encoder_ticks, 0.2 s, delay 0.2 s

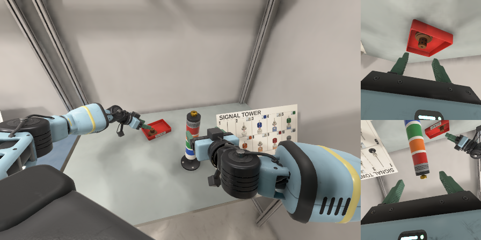R joints 106 14 -100 116 14 -64 90, 484 116 303, 76 56 -34, -60 80 -1, 90. L joints 82 59 -88 60 -56 29 133, 635 491 96, 66 -29 -69, 39 92 0, 60. Torso joints 485. Base. Head 25 37. Camera 134 37 622, 72 34 -61, 42 -91 0
3251,2205,910,3364,2207,1318,3075,90,2986,2724,1043,2729,1408,2382,3558,60,485,0,0,2048,2331,2472

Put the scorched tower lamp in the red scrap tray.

3251,2205,910,3364,2208,1317,3074,90,3022,2772,1025,2793,1379,2393,3604,60,485,0,0,2048,2329,2472
